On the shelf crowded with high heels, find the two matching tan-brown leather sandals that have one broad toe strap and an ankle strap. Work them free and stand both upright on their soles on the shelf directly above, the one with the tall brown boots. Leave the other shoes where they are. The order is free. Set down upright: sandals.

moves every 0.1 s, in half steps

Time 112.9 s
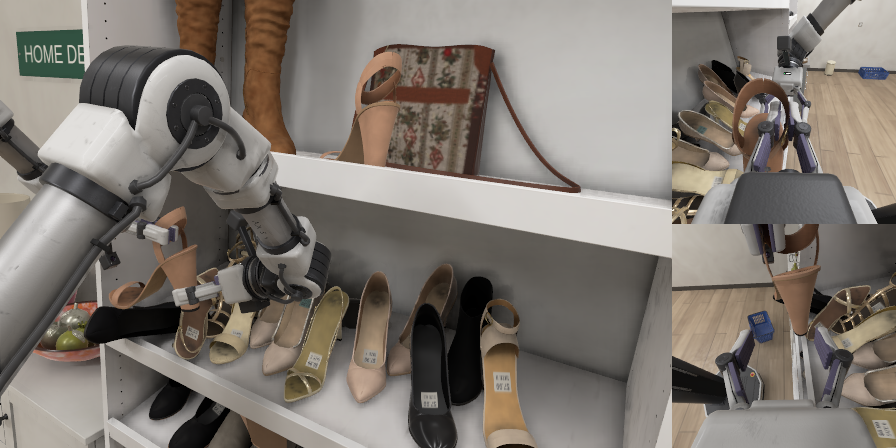C514 R449580426421539548552500586077e461506349 L433560430590515458457504410008e354499401

L502524465494520513500
L499508485
hold
hold
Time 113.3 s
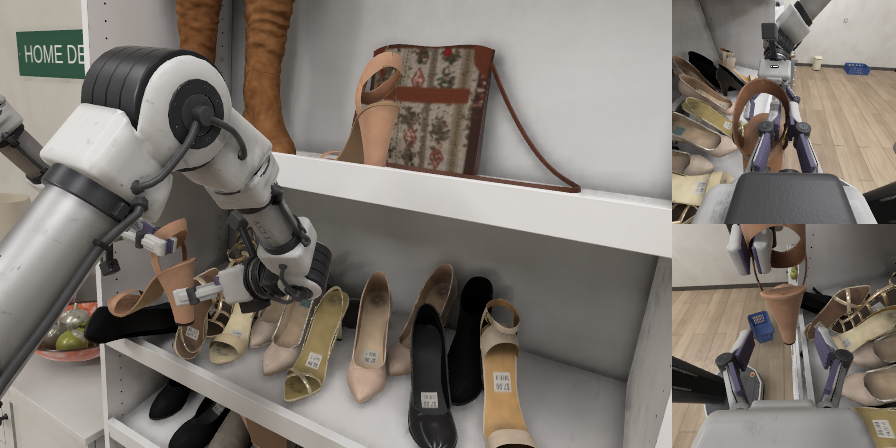C514 R449580426421539548552500586077e461506349 L434562428586518453452501412008e357501401

hold
hold
hold
L500500500
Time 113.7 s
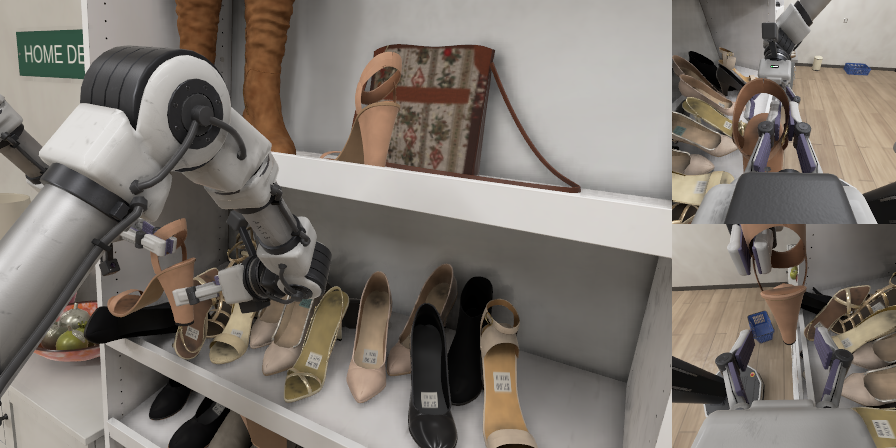C514 R449580426421539548552500586077e461506349 L434562428586518453452501412008e357501401

L500500500
hold
hold
R480504509501498496500
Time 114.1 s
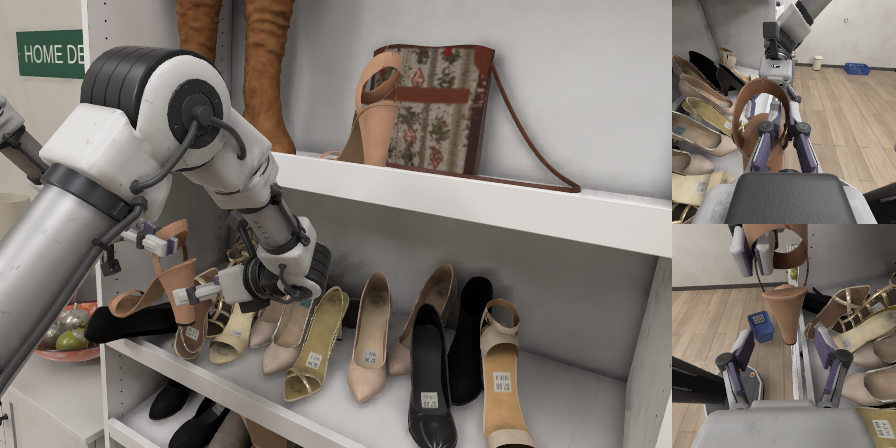C514 R449580426421539548552500586077e461506349 L434562428586518453452501412008e358501401

R465512519
R455516527502498493500
R453516530502498493500
R456514527502498495500
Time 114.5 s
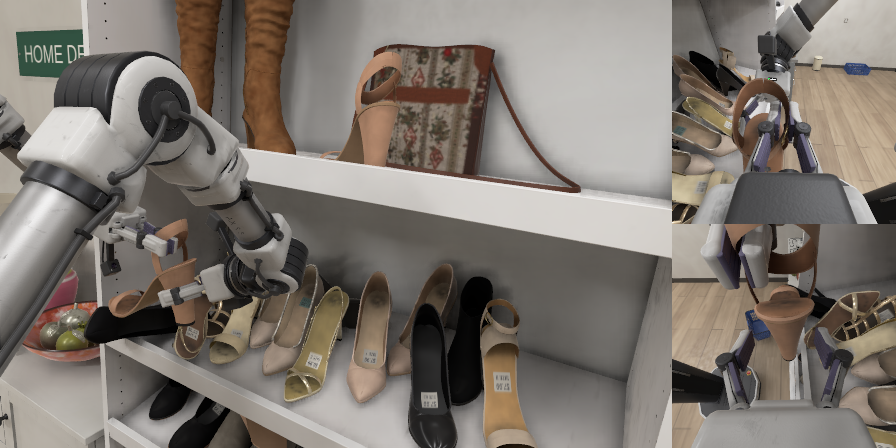C514 R440583433422543546550497587077e452507356 L434562428586518453452501412008e358501401

R461512523501498496500
R475506513501498497500
hold
hold
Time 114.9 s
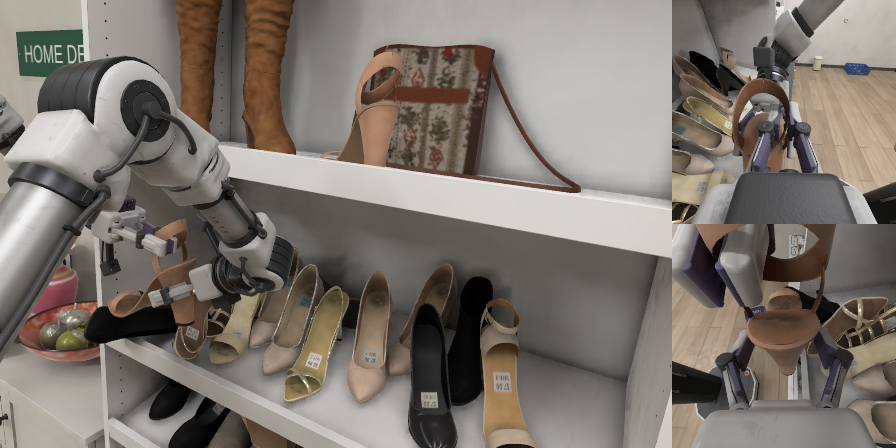C514 R436585435422544545549496587077e446509360 L434562428586518453452501412008e358501401

R501498496500500500460
R499500496500500500460 L499498498
R499498498500500500460
R499498498500500500460
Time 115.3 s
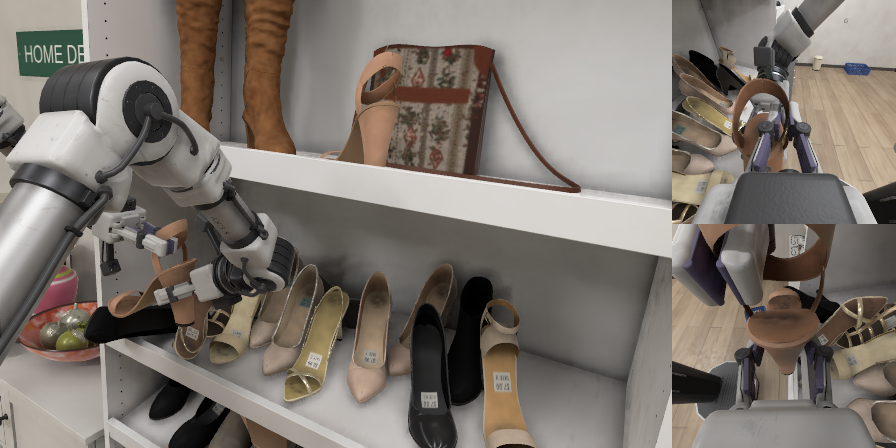C514 R436585435422544545549496587048e446509360 L434562428586518453452500412008e358501401

R497498497500500500490
R499498496500500500490
R499498496500500500490
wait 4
L499498496500500500526
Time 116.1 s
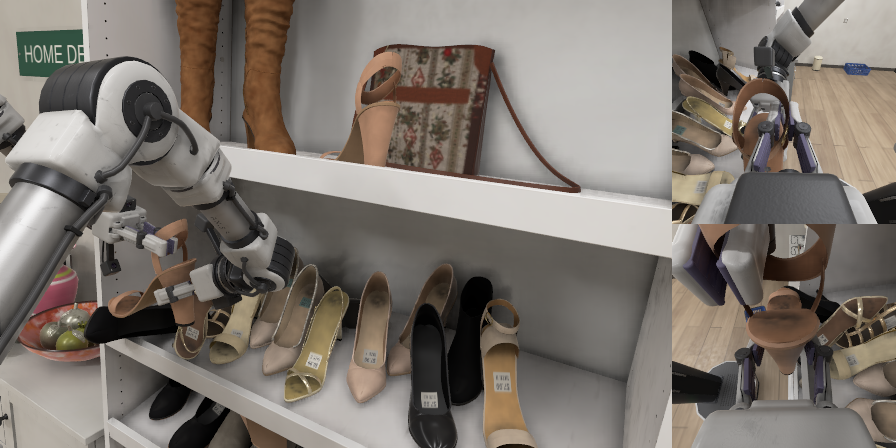C514 R436585435422544545549496587048e446509360 L434562428586518453452500412008e358501401

hold
hold
hold
L483494506
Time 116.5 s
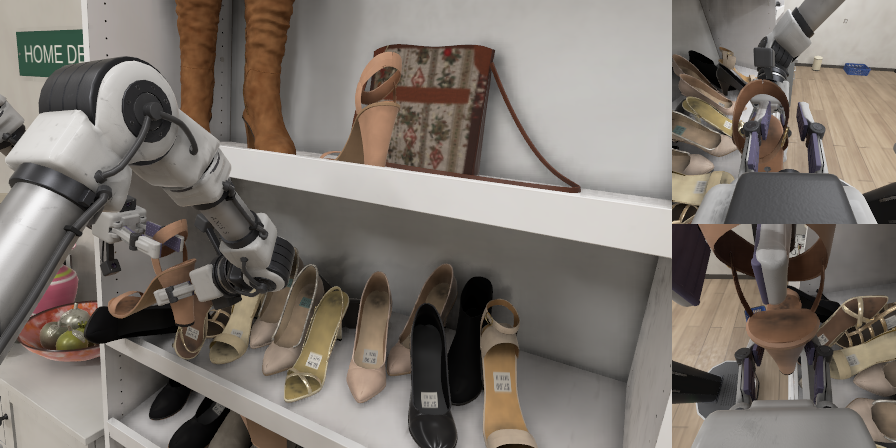C514 R436585435423544545549496587048e446509360 L434562428586518453452500412034e358501401

L456484518
L434474529
L427472533
L443480525
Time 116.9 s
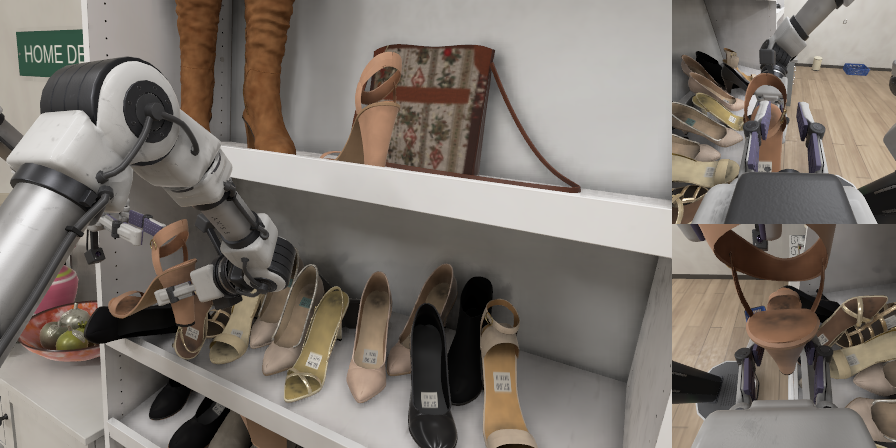C514 R436585435422544545549496587048e446509360 L425559433586518453452500412034e343499407

L472490510
L496496499
hold
hold
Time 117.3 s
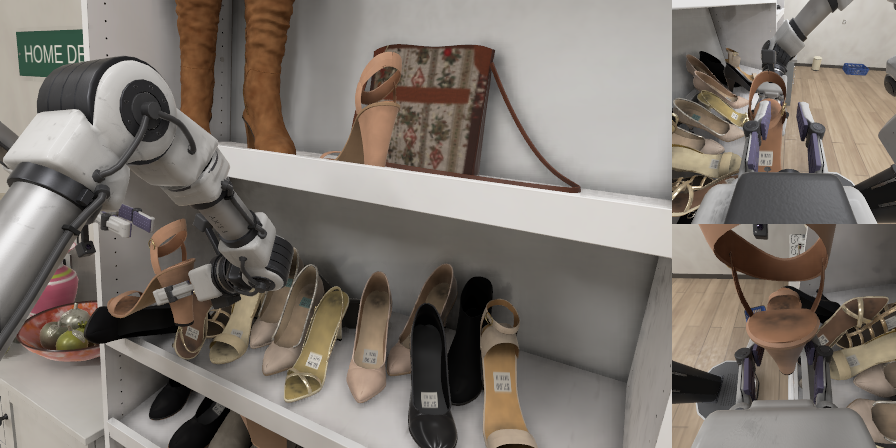C514 R436585435423544545549496587048e446509360 L420557436586518453452500412034e339498409

hold
hold
hold
L496498495
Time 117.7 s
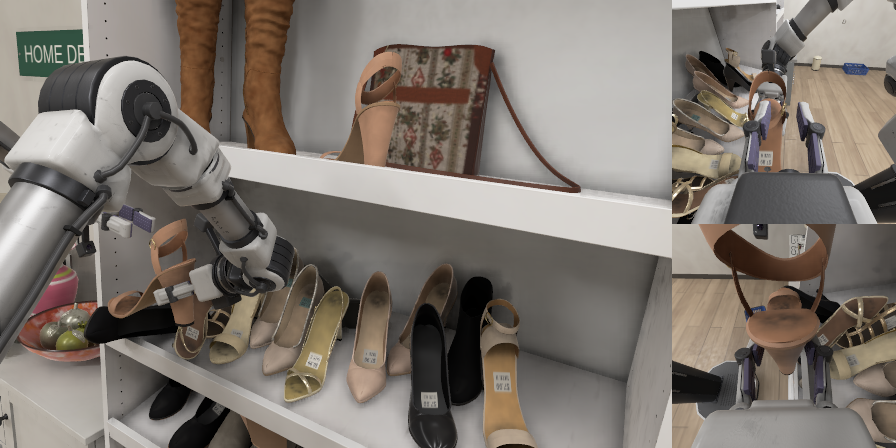C514 R436585435423544545549496587048e446509360 L419557436586518453452500412034e339498409

hold
hold
hold
R530490472 L476492509
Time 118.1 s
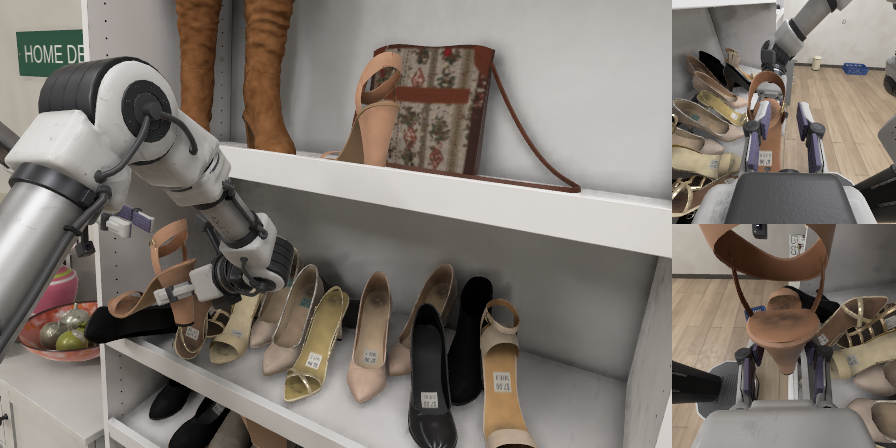C514 R436585435423544545548496587048e446509360 L419557435586518453452500412034e338498409

R564482447 L457488522503496501506
R580478434 L459500528504488505500
R582476432500500500500 L478520527505480509500
R582470434 L494538530509472512500
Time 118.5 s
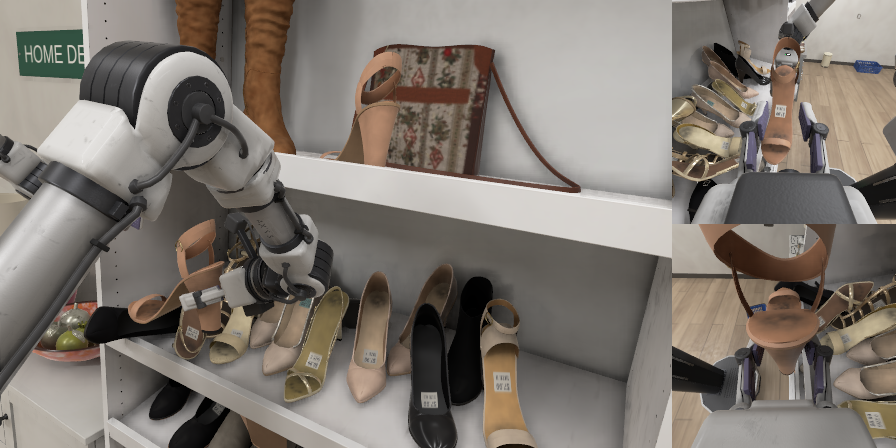C514 R453580422422543546549496587048e463506347 L412559442590522462461501408040e327498412

R580462439499502503500 L503546531510468516500
R574448441496504506500 L501548532511466517500
R570436440496506506500 L496548536511464517505
R565432438496508506500 L490548538511464517500
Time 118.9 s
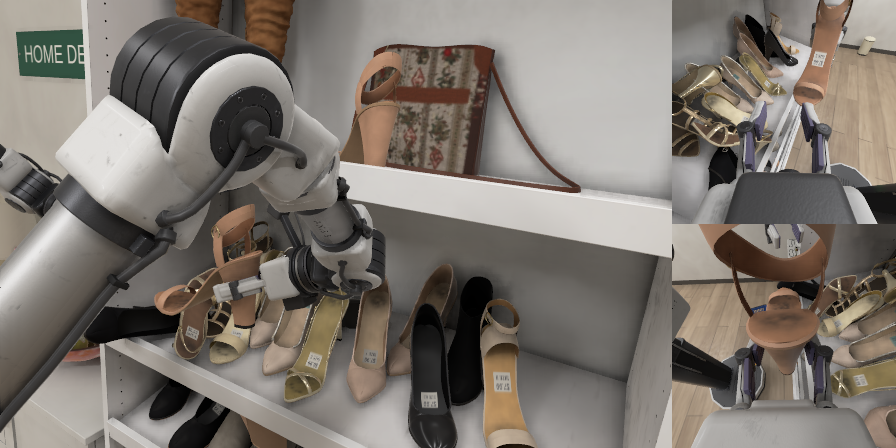C514 R469570410423542548552499585048e477505328 L412569450593534486483504401045e326497411

R564432436498508505500 L488548536509464518503
R567434439497510503500 L487548539509464520500
R572436442496510501500 L487548539510464522503
R572438442496510501500 L485546540508466523500
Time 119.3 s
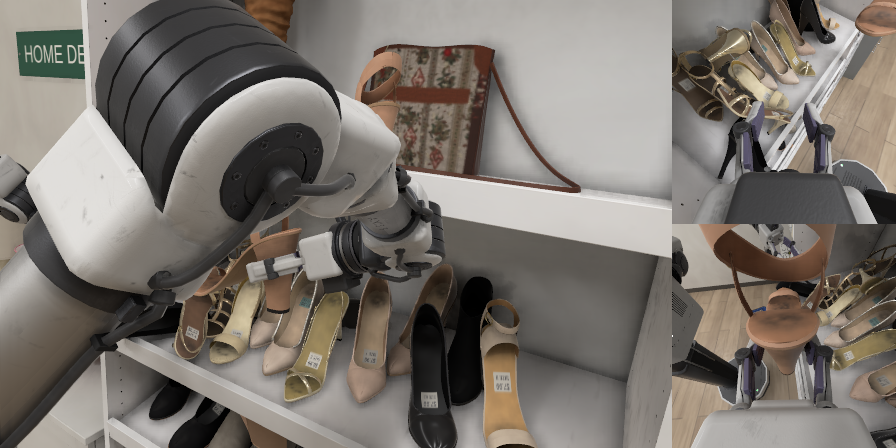C514 R483557398425541552558503581048e485506308 L410579458588546511507510401051e328497410

R570438442498508501500 L481546541508466521503
R567438444499508498500 L477544541508466521500
R567436445499508496500 L474544539506464523500
R566430448501508496500 L473540537506466523503
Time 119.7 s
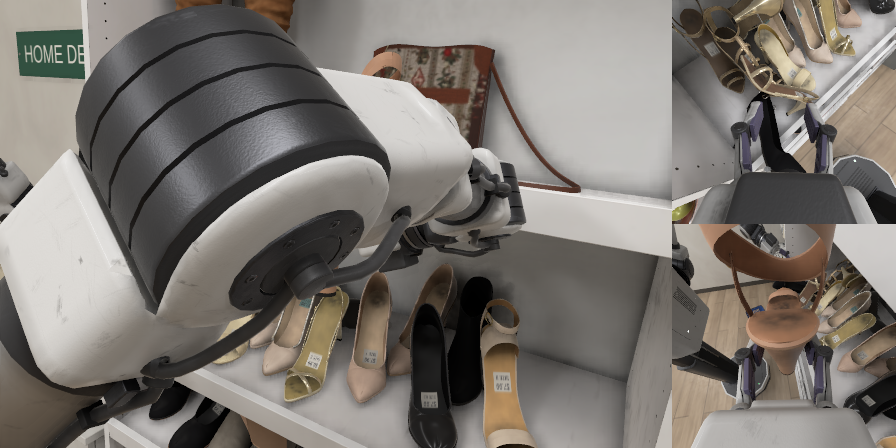C514 R499544386429542556563503578048e489511294 L406589467576557532527517405057e333497408

R565422451501508497500 L472538540505466526506
R560418455501508497500 L471536538503466526500
R556414456501508496500 L471536538503466525503
R551410458503510497500 L471534536501468525500
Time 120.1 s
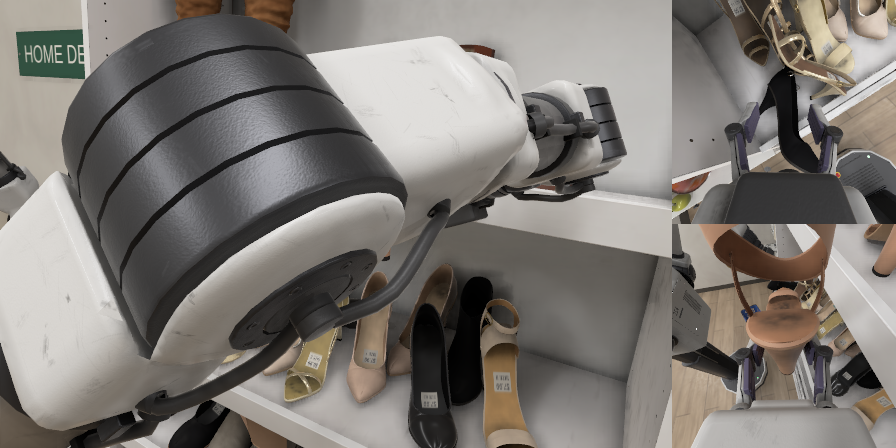C514 R512528377434544561568500574048e490512290 L401596475556568548544524414063e342498407

R546404456504510499500 L469532537499468526500
R537402457504514499500 L471528532497468527500
R532400459502518499500 L475526524493470526500
R527404464502522499500 L484522514486474524500
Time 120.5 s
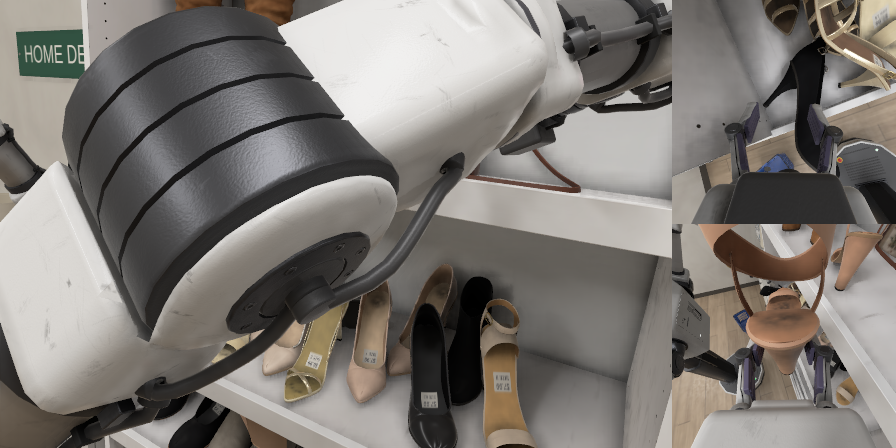C514 R521508368441543568575499566048e490511291 L396602481532578554556530423063e351500406

R529414474503528501500 L493518509479476523505
R537434495502534499500 L501516502473480520500
R546454515501536497500 L508516493468486518500
R553474540499538496500 L512518487466490512497
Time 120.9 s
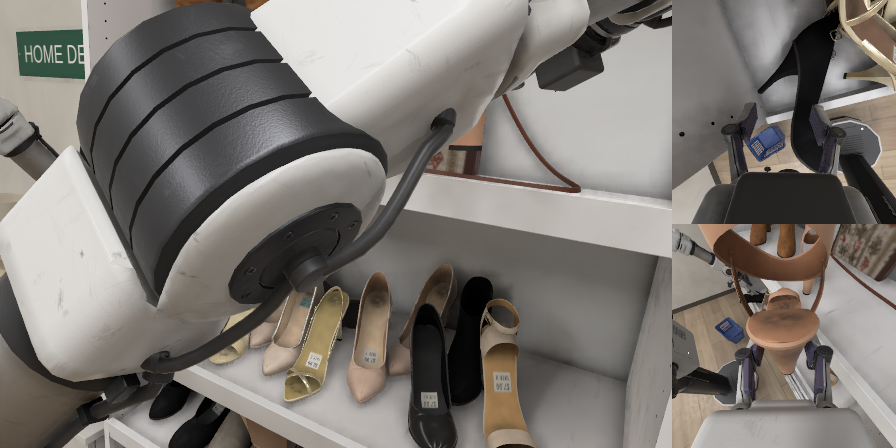C514 R531496368459544580589498546048e489510295 L397606481514591539562523425068e358504407

R555488563499538498500 L513520484463492509500
R545498583501532497500 L513526483462494506500
R533502596504526499500 L513526483465496504500
R520508601506520500500 L507516489477498502500
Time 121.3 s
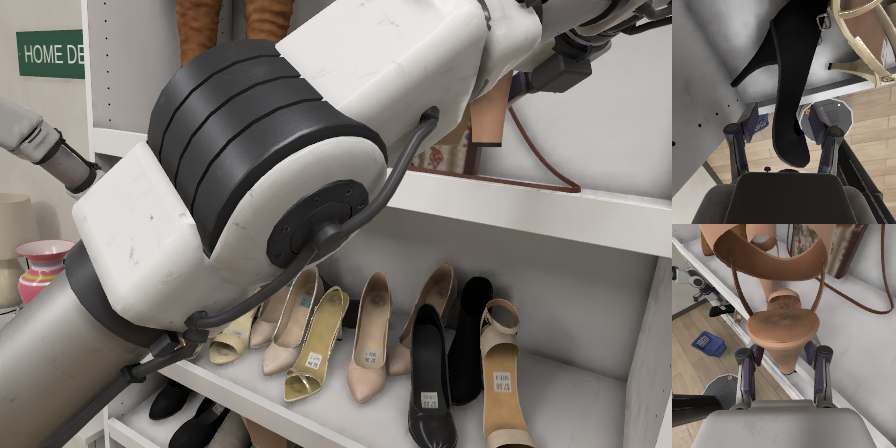C514 R541497386477544587596497527048e490511307 L401611478508598516565507424065e361510414

R510512597509514501500
R501520585510508503500
R494526570510504503500 L494498496
R492536560508502504500
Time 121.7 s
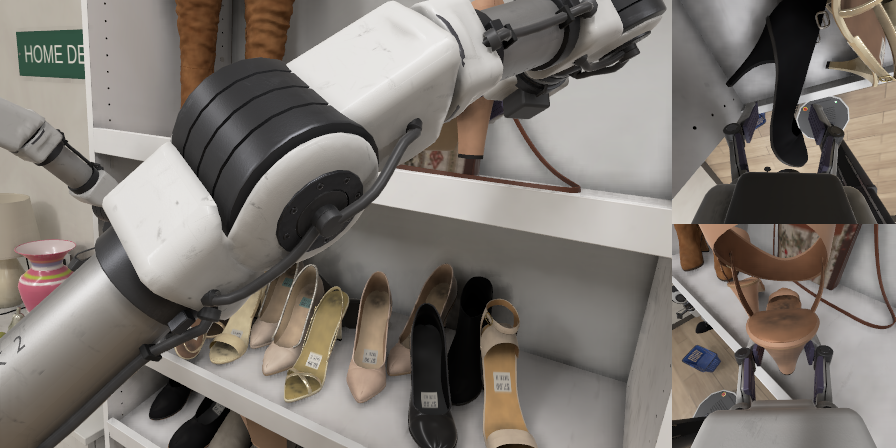C514 R542502403480538590598498522048e490512315 L401611477508599514565505424065e362511415

R493538551505500502500
R495526532
hold
hold
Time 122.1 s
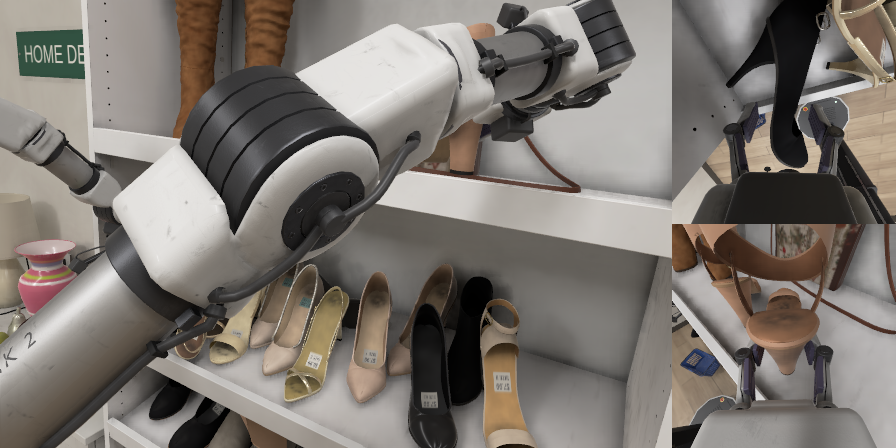C514 R542507409480537591598499522048e490513318 L401612478508599514565505424065e362511415

hold
hold
hold
R494498502501500502500
